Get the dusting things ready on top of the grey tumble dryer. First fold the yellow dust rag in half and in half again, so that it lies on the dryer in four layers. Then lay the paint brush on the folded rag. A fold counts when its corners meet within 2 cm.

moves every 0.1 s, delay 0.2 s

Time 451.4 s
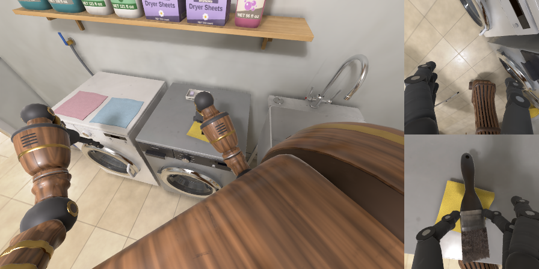C551 R502648391507591542600494494040t500469645i523581644m500527647r477586642e538633300 L366645343500600500586500550126t500576645i523426647m500426647r477426647e409602270

R500519500t500500501i500516490m500505501r500514490
R501516500
R501511499i500514491
R500506499i500509493r500505496
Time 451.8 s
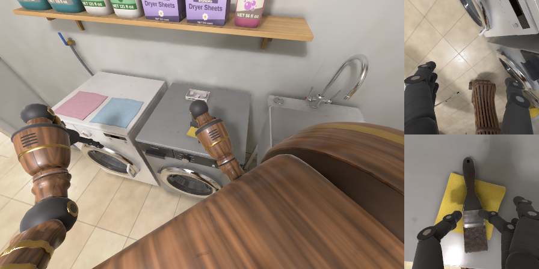C551 R501656390508591541600494494031t500472644i523585641m500521645r477588641e538634297 L366645343500600500586500550126t500576645i523426647m500426647r477426647e409603270

Ri500506495r500504497
R500500500r500504496
hold
Rr500504496
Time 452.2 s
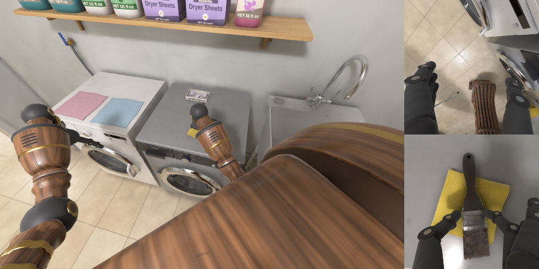C551 R501659390508591542600494494040t500470645i523601630m500528647r477599633e538634297 L366645343500600500586500550126t500576645i523426647m500426647r477426647e409603270

Rr500504496
Rt500493500m500507500r500504496
Rt500492500m500508500
Rm500506500
